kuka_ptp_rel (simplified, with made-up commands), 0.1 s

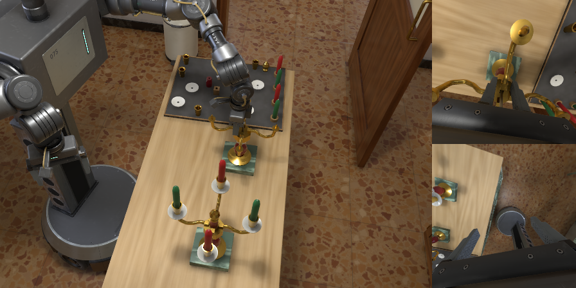R joints 153 53 -125 133 -80 37 -152, 361 -359 1240, 0 0 -100, -72 -70 0, 110. L joints 100 8 -122 60 -67 24 -21, 649 167 1012, 0 0 -100, -25 97 0, 30. Torso joints 826. Base. Camera 951 -783 2200, -23 57 -79, 91 41 4

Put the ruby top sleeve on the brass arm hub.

R: PTP_REL {A1 -0.06, A2 -0.03, A3 -0.02, A4 -0.05, A5 0.02, A6 -0.04, A7 -0.02}
L: PTP_REL {A1 0.32, A2 -0.06, A3 0.00, A4 -0.11, A5 -0.25, A6 0.32, A7 -0.13}
